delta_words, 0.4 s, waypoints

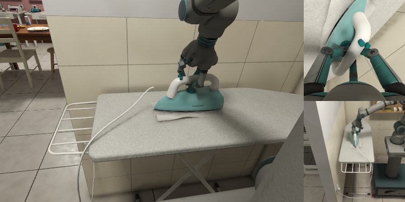R 163 301 647, -8 93 35, -26 -36 90, 1, tips 0 -18 175, 7 -3 175, -5 -3 176. Camera 1294, 2 52 85, 100 -4 0

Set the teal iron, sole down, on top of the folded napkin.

R down 6 near 1 tipaway 0 open 45t500532477i457482454m543481452
